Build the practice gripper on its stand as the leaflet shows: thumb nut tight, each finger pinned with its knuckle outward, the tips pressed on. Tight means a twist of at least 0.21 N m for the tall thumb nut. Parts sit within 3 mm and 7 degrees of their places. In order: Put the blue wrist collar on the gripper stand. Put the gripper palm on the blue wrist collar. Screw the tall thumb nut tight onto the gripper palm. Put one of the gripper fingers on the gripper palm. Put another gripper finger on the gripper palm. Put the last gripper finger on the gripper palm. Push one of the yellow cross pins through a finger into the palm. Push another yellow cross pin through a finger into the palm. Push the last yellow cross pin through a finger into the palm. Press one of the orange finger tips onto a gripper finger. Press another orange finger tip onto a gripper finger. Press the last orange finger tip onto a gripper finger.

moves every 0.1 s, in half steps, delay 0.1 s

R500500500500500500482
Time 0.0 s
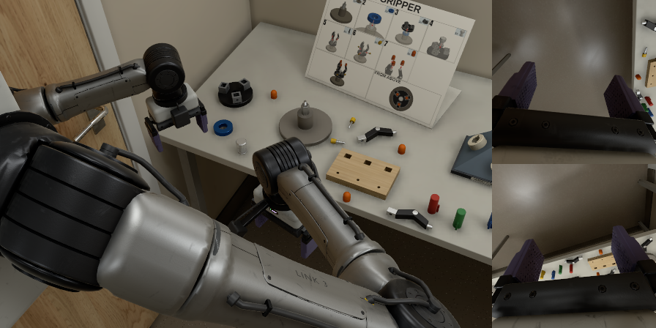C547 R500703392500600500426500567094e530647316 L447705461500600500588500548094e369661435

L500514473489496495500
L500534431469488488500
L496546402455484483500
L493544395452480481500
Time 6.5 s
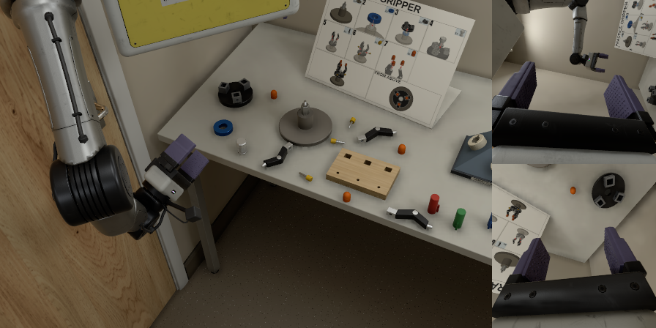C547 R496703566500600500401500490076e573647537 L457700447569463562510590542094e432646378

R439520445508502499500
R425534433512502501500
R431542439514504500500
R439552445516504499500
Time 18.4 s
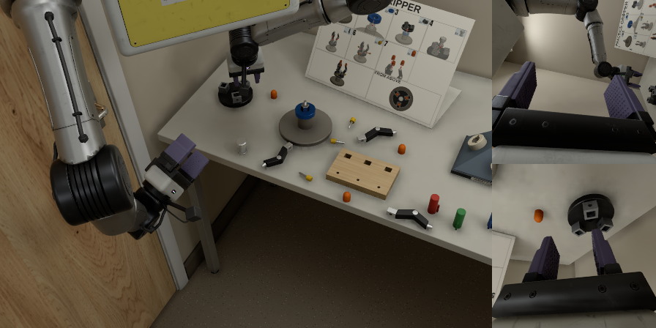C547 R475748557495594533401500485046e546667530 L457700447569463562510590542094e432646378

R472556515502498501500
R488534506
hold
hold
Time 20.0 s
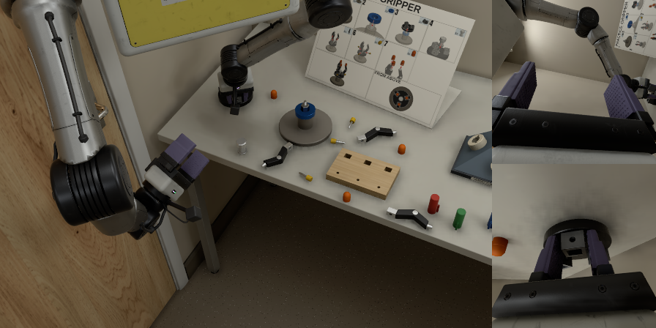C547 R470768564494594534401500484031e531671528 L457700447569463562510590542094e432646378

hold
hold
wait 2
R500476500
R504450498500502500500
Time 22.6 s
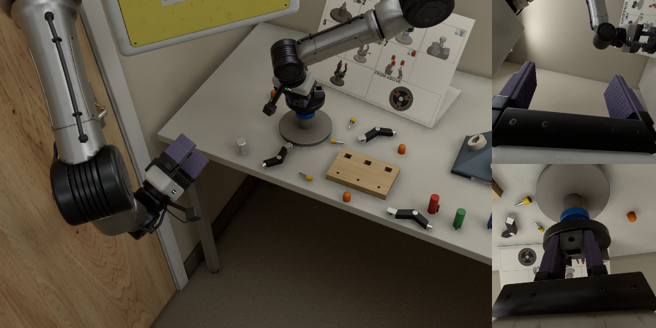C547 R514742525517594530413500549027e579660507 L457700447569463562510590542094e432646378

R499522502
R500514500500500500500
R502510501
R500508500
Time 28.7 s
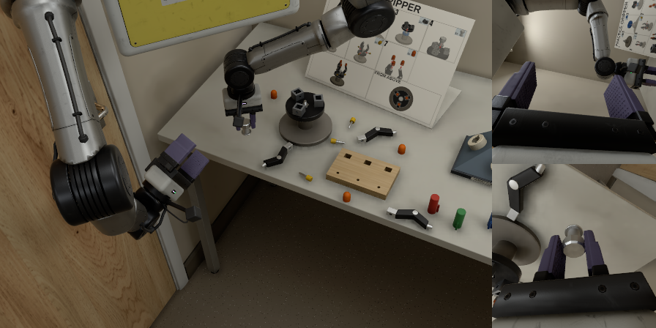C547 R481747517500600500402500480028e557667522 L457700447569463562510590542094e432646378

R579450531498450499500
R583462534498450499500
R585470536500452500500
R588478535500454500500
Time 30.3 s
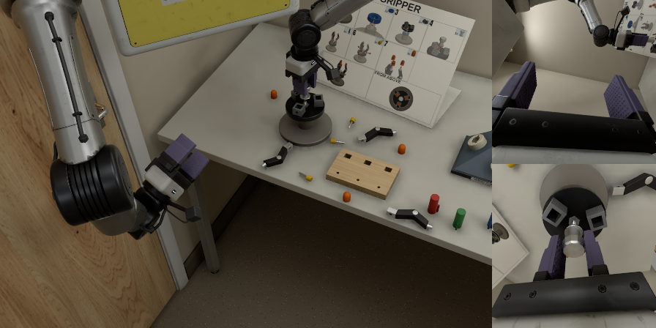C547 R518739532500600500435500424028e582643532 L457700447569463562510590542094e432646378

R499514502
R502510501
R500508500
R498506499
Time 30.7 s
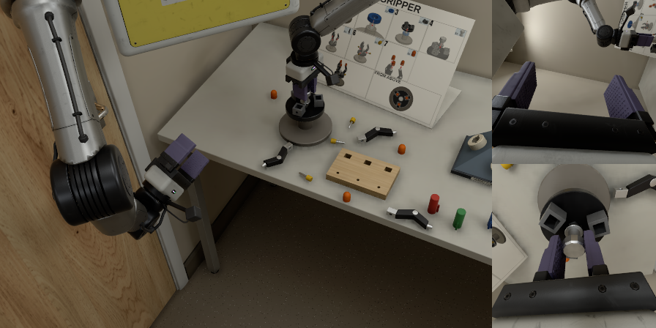C547 R518742532500600500435500424028e581644532 L457700447569463562510590542094e432646378

R500502500
hold
hold
R500504500
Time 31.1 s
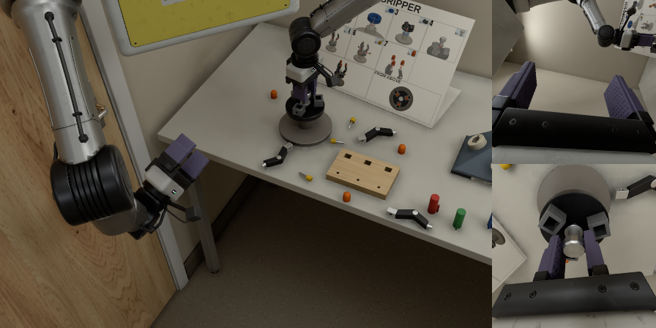C547 R518743532500600500435500424028e581644532 L457700447569463562510590542094e432646378

R500506500500506500500
R500506500498544499500
R500504500500586500500
R500504500500606500500
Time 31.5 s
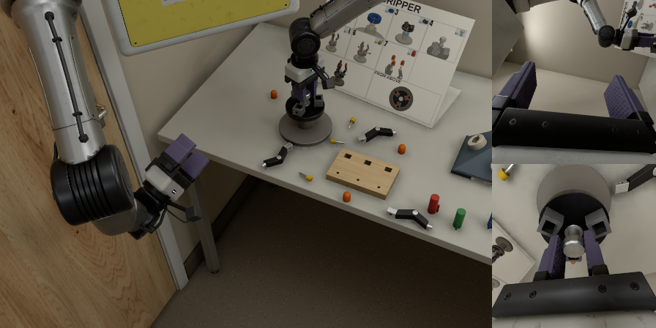C547 R518743532500600500414500448028e581646529 L457700447569463562510590542094e432646378

R500504500500610500500
R500504500500610500500e510522455
R500504500500610500500
R498504499500610500500
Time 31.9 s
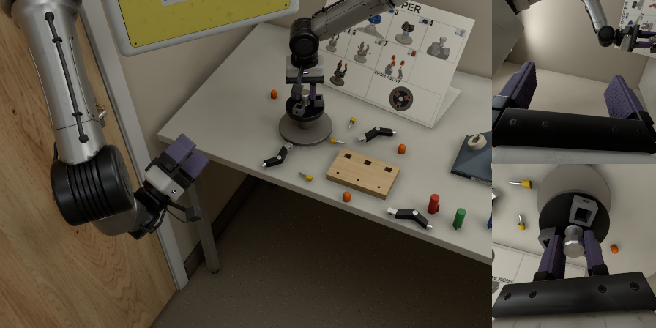C547 R518743532500600500403500526028e584650520 L457700447569463562510590542094e432646378

R498504499500610500500
R498504499500610500500
R498504499500610500500
R498504499499610502500
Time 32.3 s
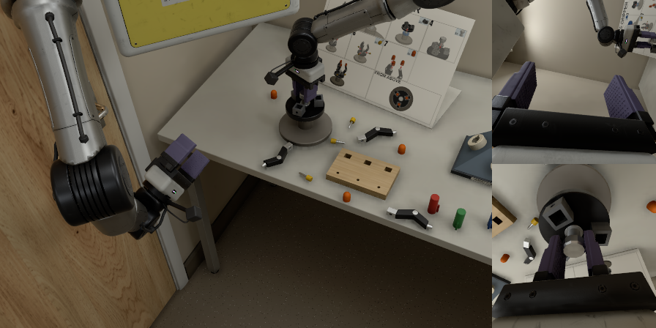C547 R518743532500600500453500588028e584654511 L457700447569463562510590542094e432646378

R498504499499610502500
R498504499500610500500
R498504499500610500500
R498504499500610500500
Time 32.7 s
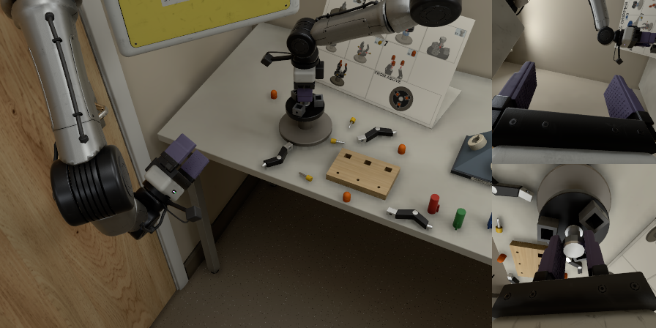C547 R518744532500600500531500595028e583658500 L457700447569463562510590542094e432646378

R498504499500610500500
R500504500500610500500
R499504502500610500500
R499504502500610500500
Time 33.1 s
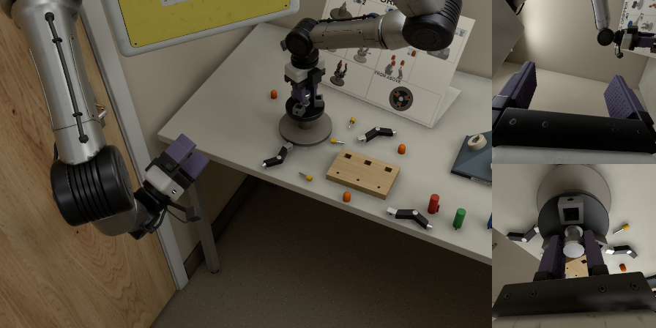C547 R518744532500600500586500552028e579663491 L457700447569463562510590542094e432646378

R499504502500610500500
R499504502500610500500
R499504502500610500500
R499504502500610500500
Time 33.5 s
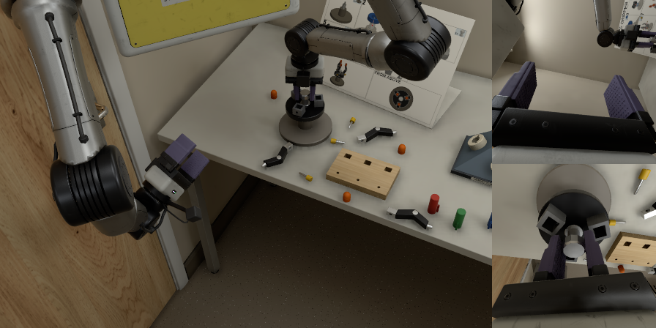C547 R518744532500600500593500464028e566670472 L457700447569463562510590542094e432646378

R499504502500610500500
R499504502500610500500
R500504500500610500500
R502504501500610500500
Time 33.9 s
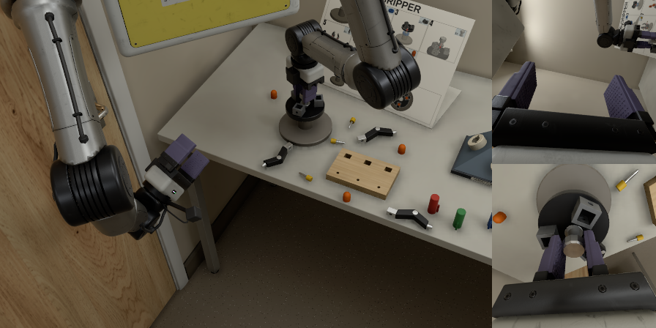C547 R518744532500600500538500408028e548675459 L457700447569463562510590542094e432646378

R502504501500610500500
R502504501500610500500e392506476
R502504501500612500500
R500504500500612500500e401500494
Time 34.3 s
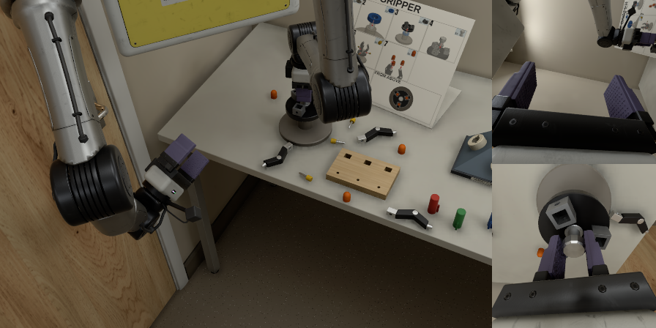C547 R518744532500600500469500405028e531677454 L457700447569463562510590542094e432646378

R500504500498602499500e435500498
R501504498498564499500
R501504498500524500500
hold
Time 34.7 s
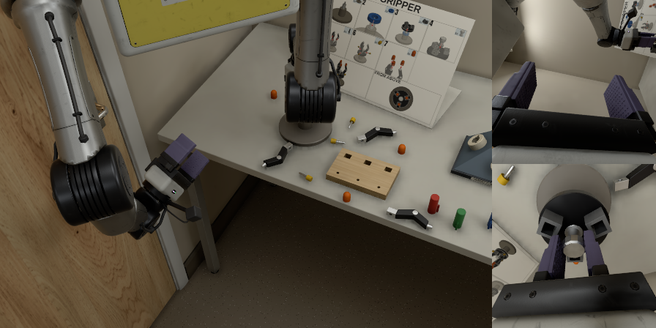C547 R518744532500600500421500438028e516676453 L457700447569463562510590542094e432646378

hold
R500504500500500500510
R500504500500500500509
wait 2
R500500500
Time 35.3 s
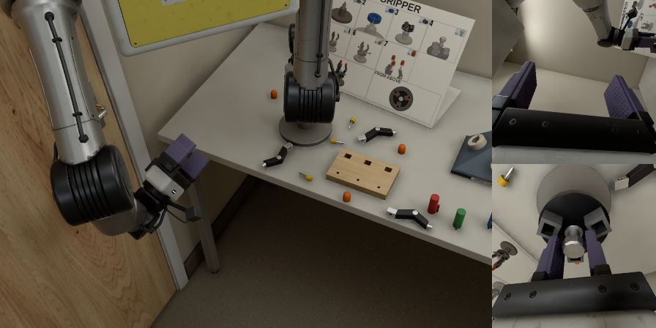C547 R518744532500600500421500439037e515677453 L457700447569463562510590542094e432646378

hold
R500500500500476500500
R500500500500434500500e572502502
R503500500500404500500
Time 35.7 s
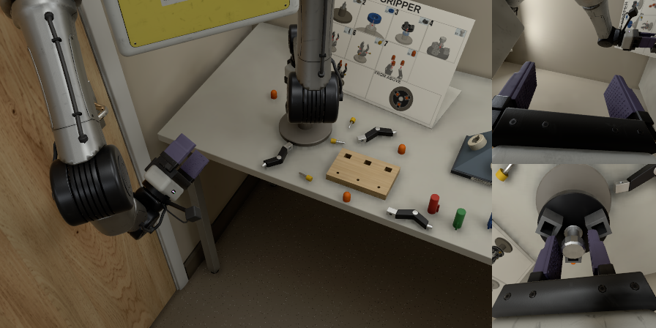C547 R518744532500600500436500423037e522677453 L457700447569463562510590542094e432646378

R503500500500392500500
R500500500500390500500e608494524
R500500500500390500500
R501500498499392502500
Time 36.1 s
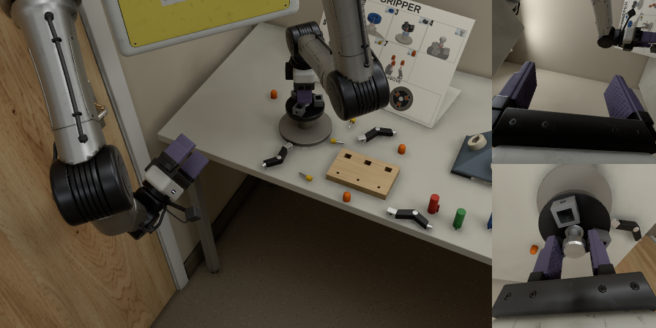C547 R518744532501600500512500401037e544676458 L457700447569463562510590542094e432646378

R500500500499392502500e598482552
R500500500499392502500
R502500501500392500500
R499500502500392500500
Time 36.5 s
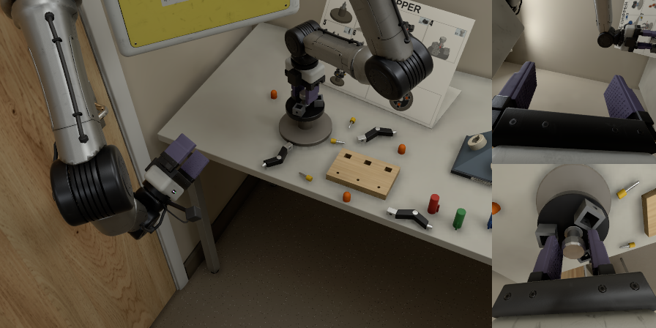C547 R518744532500600500574500433037e559672466 L457700447569463562510590542094e432646378

R499500502499392502500
R500498500499392502500
R500498500499392502500
R500500500500392500500
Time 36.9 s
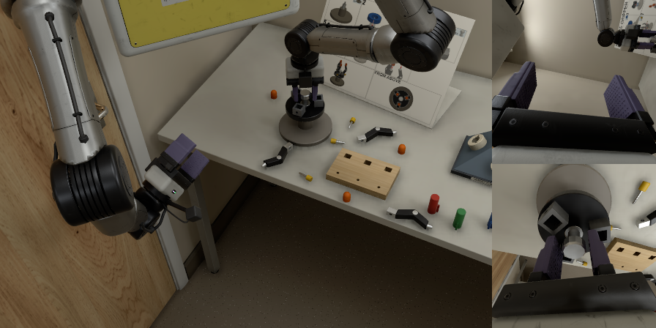C547 R518744532500600500598500518037e576665484 L457700447569463562510590542094e432646378

R499500502500392500500
R500500500499392502500
R500500500499392502500
R500500500500392500500
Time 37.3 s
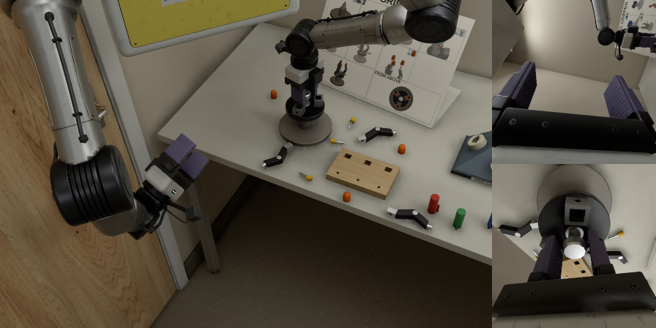C547 R518744532500600500563500578037e581661495 L457700447569463562510590542094e432646378

R500500500500392500500
R500500500500392500500
R500500500500392500500
R500500500499392502500
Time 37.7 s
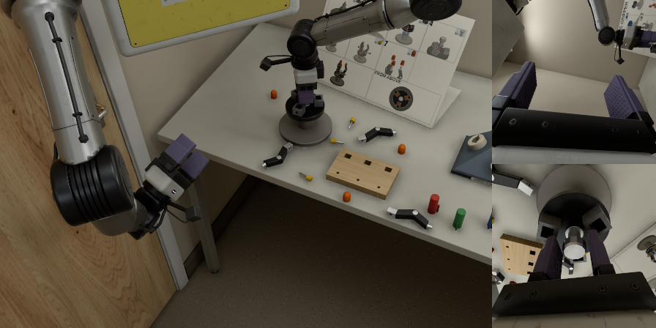C547 R518744532500600500487500599037e583656507 L457700447569463562510590542094e432646378

R499500502499392502500
R502500501500392500500
R500500500500392500500
R500498500500392500500
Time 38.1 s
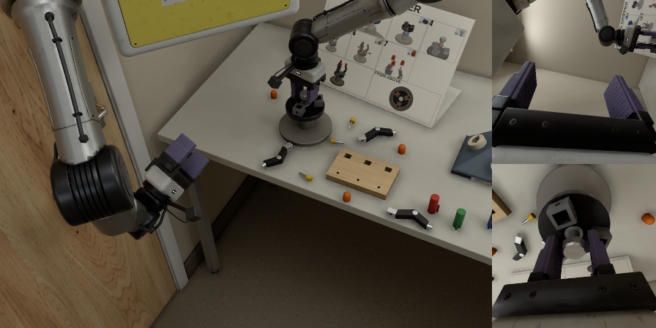C547 R518744532500600500419500558037e584651517 L457700447569463562510590542094e432646378

R500498500500392500500
R500500500500392500500
R500500500500392500500
R500500500500392500500
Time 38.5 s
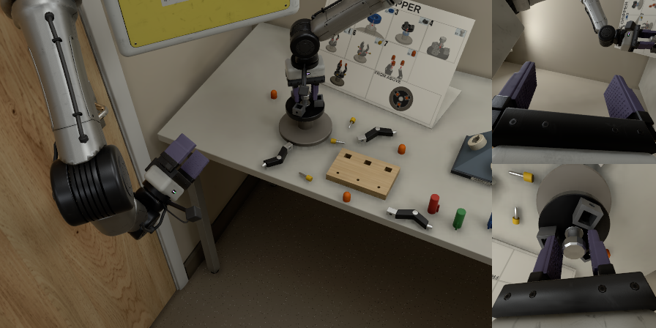C547 R518744532500600500404500472037e582647527 L457700447569463562510590542094e432646378

R500500500500392500500
R500500500500392500500
R499500502500392500500
R499500502500416500500
